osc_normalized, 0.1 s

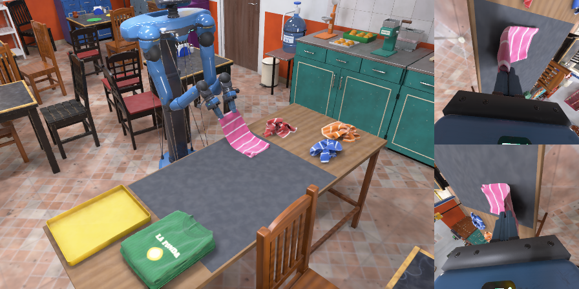R 523 -32 971, 58 17 -80, -81 -1 -59, 2. L 522 76 972, 58 -17 -80, 81 1 59, 6. Base. Camera 1934 -1173 1981, -65 51 -56, 63 77 -3

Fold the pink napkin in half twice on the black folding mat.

[0.000, 0.000, 0.000, 0.000, 0.000, 0.000, 1.00, 0.000, 0.000, 0.000, 0.000, 0.000, 0.000, 1.00, 0.000, 0.000, 0.000]
